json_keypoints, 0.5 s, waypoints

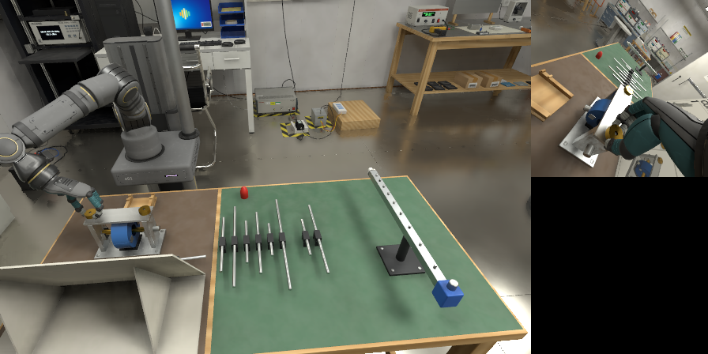R 515 -1 132, 0 0 -100, 14 99 0, 19, tips 13 23 104, 18 55 105, 4 55 104. Base. Camera 1095 401 637, -80 5 -60, 9 100 -2
{"arm": {"points": [515.0, -0.5, 252.5, 512.4, -20.1, 132.5, 518.1, 19.0, 132.5], "thumb": [12.9, 23.0, 104.2], "index": [18.3, 55.3, 104.8], "middle": [3.5, 54.9, 104.5]}, "base": [0.0, 0.0, 0.000]}

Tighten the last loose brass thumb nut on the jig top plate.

{"arm": {"points": [515.7, 0.1, 252.7, 503.9, -6.0, 132.7, 527.2, 5.5, 132.7], "thumb": [13.3, 31.4, 102.3], "index": [17.6, 51.3, 103.8], "middle": [3.3, 53.0, 104.7]}}
